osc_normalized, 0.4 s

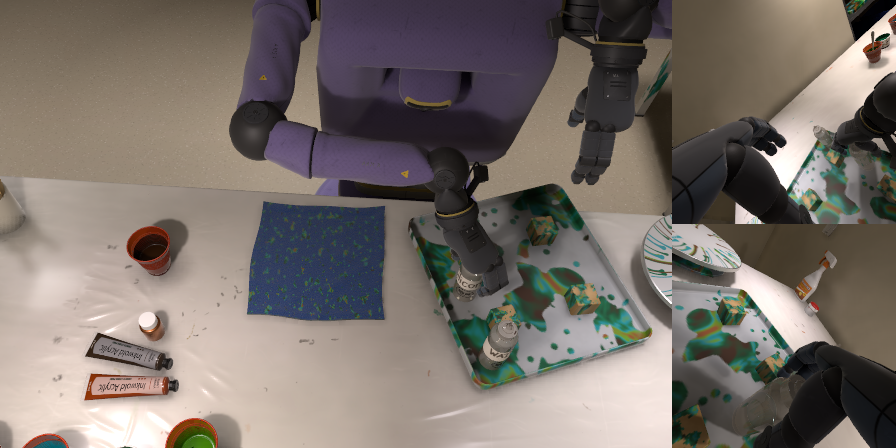R 549 83 87, 0 0 -100, 79 61 0, 59, tips 16 -1 105, 26 74 107, 7 74 107. L 471 189 321, 0 0 -100, -100 0 0, 83, tips 17 11 104, 26 -92 107, 7 -92 107. Camera 1052 -110 949, -56 -4 -83, -7 100 0

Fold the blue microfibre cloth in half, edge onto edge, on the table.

[-0.004, -0.002, 0.015, 0.000, 0.000, 0.000, -0.60, 0.005, 0.036, 0.002, 0.000, -0.010, 0.001, 0.000, 0.000, 0.000, 0.006, -0.003, -0.009, 0.000, 0.000, 0.000, -0.92, 0.000, -0.031, 0.006, 0.000, 0.037, 0.000, 0.000, 0.037, 0.000]
